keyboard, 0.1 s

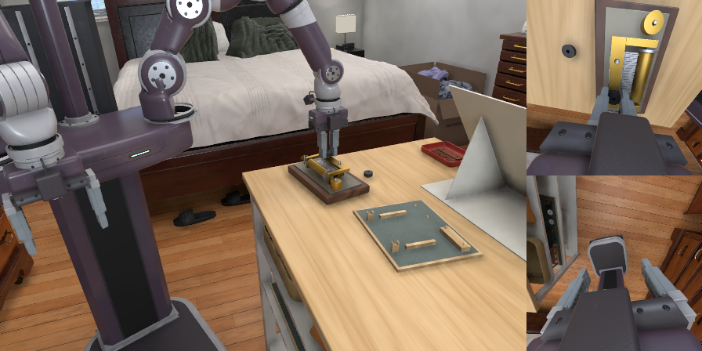R -333 320 486, 0 100 0, -82 0 -58, 94. L 150 426 963, 0 100 -1, -95 0 -30, 22. Base. Camera 505, -3 45 89, 100 7 0

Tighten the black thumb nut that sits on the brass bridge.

L> f1 e12 x10
